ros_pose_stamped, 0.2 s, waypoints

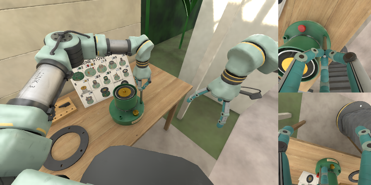R 440 -219 260, 0 0 -100, -69 72 0, 142, tips 0 -82 147, 71 40 147, -71 40 147. L 565 93 198, -1 1 -100, 41 -91 -1, 3, tips 0 10 146, 9 -4 146, -8 -5 146. Base. Camera 106 15 640, 68 14 -72, 20 -98 0
right_pose: {position: {x: 0.4403, y: -0.2193, z: 0.2601}, orientation: {x: -0.373, y: 0.928, z: 0.001, w: 0.001}}
right_gripper: {position: 0.1421}
right_thumb: {thumb_x: 0.0000, thumb_y: -0.0818, thumb_z: 0.1465}
right_index: {index_x: 0.0706, index_y: 0.0405, index_z: 0.1466}
right_middle: {middle_x: -0.0709, middle_y: 0.0405, middle_z: 0.1469}
left_pose: {position: {x: 0.5649, y: 0.0931, z: 0.1981}, orientation: {x: -0.978, y: -0.209, z: 0.002, w: 0.003}}
left_gripper: {position: 0.0034}
left_thumb: {thumb_x: 0.0000, thumb_y: 0.0099, thumb_z: 0.1456}
left_index: {index_x: 0.0085, index_y: -0.0044, index_z: 0.1456}
left_middle: {middle_x: -0.0082, middle_y: -0.0049, middle_z: 0.1458}
base: {forward: 0.0000, left: 0.0000, turn_left: 0.000}

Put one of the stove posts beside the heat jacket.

right_index: {index_x: 0.0708, index_y: 0.0404, index_z: 0.1466}
right_middle: {middle_x: -0.0708, middle_y: 0.0405, middle_z: 0.1470}
left_pose: {position: {x: 0.5641, y: 0.0929, z: 0.1975}, orientation: {x: -0.978, y: -0.209, z: 0.002, w: 0.003}}
left_gripper: {position: 0.0019}
left_thumb: {thumb_x: 0.0000, thumb_y: -0.0043, thumb_z: 0.1374}
left_index: {index_x: -0.0088, index_y: 0.0071, index_z: 0.1327}
left_middle: {middle_x: 0.0106, middle_y: 0.0058, middle_z: 0.1329}
